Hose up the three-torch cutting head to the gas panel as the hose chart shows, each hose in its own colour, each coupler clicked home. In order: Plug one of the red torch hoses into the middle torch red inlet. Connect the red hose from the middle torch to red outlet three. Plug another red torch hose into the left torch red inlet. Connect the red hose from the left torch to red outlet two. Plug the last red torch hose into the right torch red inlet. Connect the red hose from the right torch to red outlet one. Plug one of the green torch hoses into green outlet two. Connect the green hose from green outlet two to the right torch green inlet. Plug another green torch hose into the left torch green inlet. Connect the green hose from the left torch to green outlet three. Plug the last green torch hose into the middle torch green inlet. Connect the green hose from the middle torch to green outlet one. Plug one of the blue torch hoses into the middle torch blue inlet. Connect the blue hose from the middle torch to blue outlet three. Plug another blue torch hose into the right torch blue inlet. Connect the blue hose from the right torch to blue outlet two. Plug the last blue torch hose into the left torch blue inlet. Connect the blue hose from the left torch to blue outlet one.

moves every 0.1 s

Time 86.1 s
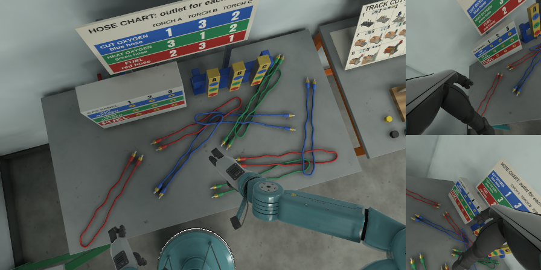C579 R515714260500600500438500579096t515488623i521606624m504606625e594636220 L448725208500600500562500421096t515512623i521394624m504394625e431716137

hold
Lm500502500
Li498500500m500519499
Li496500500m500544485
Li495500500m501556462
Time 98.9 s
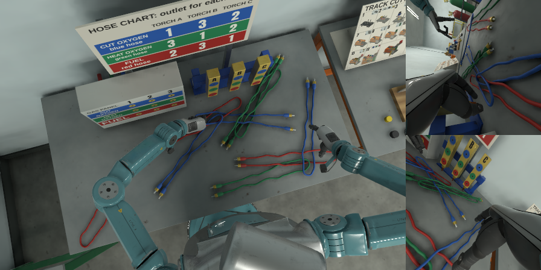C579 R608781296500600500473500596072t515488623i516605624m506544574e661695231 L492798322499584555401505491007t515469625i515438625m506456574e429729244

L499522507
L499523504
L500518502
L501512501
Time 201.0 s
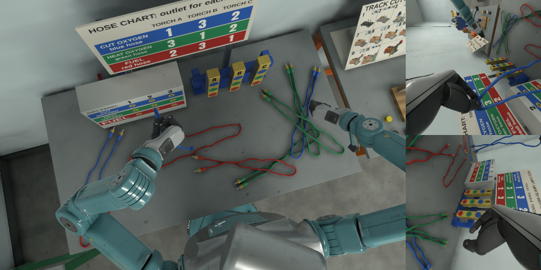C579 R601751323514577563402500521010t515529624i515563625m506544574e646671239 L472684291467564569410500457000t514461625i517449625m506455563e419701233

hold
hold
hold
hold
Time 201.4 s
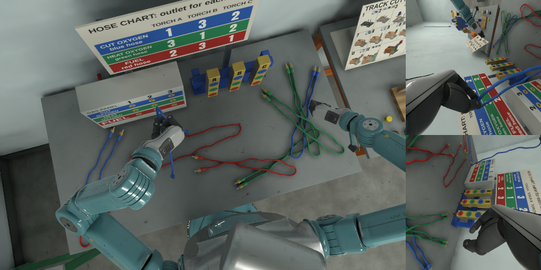C579 R601751323514577563402500521010t515529624i515563625m506544574e646671239 L472684291467564569410500457000t514461625i517449625m506455563e419701233

hold
hold
hold
hold
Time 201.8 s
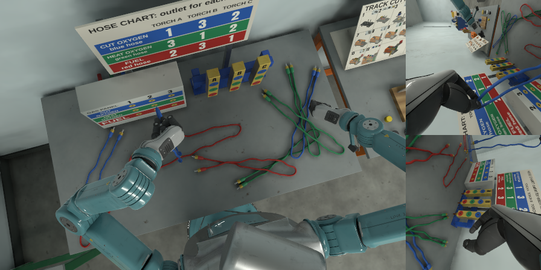C579 R601751323514577563402500521010t515529624i515563625m506544574e646671239 L472684291467564569410500457000t514461625i517449625m506455563e419701233

hold
hold
hold
hold
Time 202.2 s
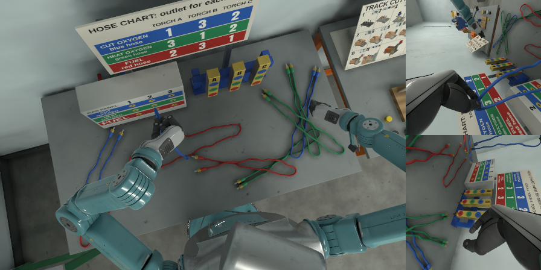C579 R601751323514577563402500521010t515529624i515563625m506544574e646671239 L472684291467564569410500457000t514461625i517449625m506455563e419701233

hold
hold
hold
hold
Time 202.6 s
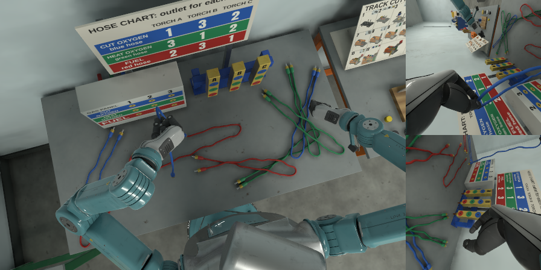C579 R601751323514577563402500521010t515529624i515563625m506544574e646671239 L472684291467564569410500457000t514461625i517449625m506455563e419701233

hold
hold
hold
hold
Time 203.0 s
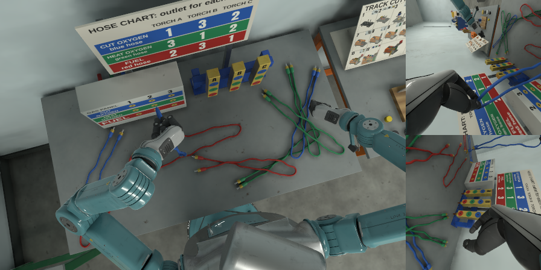C579 R601751323514577563402500521010t515529624i515563625m506544574e646671239 L472684291467564569410500457000t514461625i517449625m506455563e419701233

hold
hold
hold
hold
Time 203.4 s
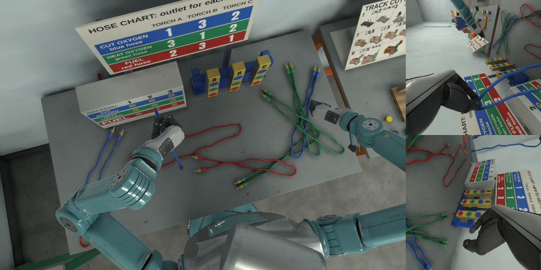C579 R601751323514577563402500521010t515529624i515563625m506544574e646671239 L472684291467564569410500457000t514461625i517449625m506455563e419701233

hold
hold
hold
hold
